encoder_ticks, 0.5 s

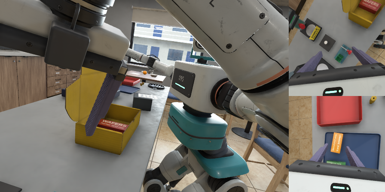R joints 114 74 -99 44 -112 93 -90, 388 -790 95, 1 -34 -94, -83 53 -20, 76. L joints 103 60 -69 73 99 -103 -54, 537 393 198, 28 -27 -92, -92 -34 -18, 128. Torso joints 203. Base. Camera 447 631 319, -22 -94 -25, -97 19 14
3343,2891,920,2551,770,3106,1028,76,3225,2732,1261,2875,3173,878,1431,128,203,0,0,2048

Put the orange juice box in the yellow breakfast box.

3320,2891,917,2539,776,3078,1027,76,3225,2731,1261,2875,3173,878,1431,128,203,0,0,2048
